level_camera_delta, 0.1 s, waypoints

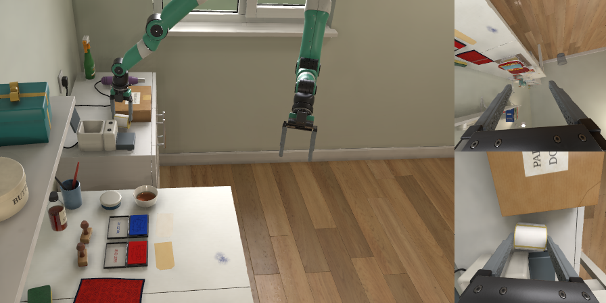R -405 1106 1772, -3 100 0, 99 3 -10, 64. L 266 859 1199, -16 54 -83, 98 0 -19, 80. Base. Camera 1169, 3 58 81, 100 -6 0

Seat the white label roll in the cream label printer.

R470480498499518506494 L500500500 B500500500
